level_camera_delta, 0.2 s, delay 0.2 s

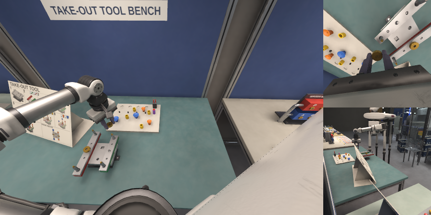R -255 473 368, -1 100 0, -55 0 -84, 29. Base. Camera 628, 0 70 72, 100 0 0

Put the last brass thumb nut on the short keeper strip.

R506515418499405499472 B500500500
